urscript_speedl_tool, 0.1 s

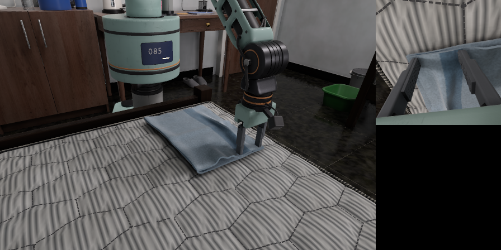R 167 349 493, 2 100 1, -86 2 -51, 56. Camera 914, 1 50 87, 100 -2 0

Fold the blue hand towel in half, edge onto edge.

speedl(in_tool([0.001, -0.024, 0.000, 0.00, 0.00, 0.00]), a=5)
rq_move(66)
